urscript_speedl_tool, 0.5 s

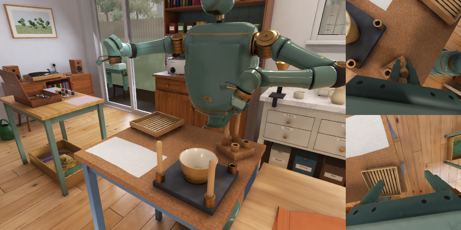R -293 246 1059, 0 100 0, -81 0 59, 110. L 221 343 804, -39 91 11, 28 0 96, 17. Base. Camera 1334, 0 36 93, 100 1 0

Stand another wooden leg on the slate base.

speedl(in_tool([0.000, 0.000, 0.000, 0.00, 0.00, 0.00]), a=5) # right
rq_move(0) # right
speedl(in_tool([0.035, -0.007, -0.073, 0.00, 0.00, 0.00]), a=5) # left
rq_move(254) # left
set_base([0.000, 0.000, 0.000])
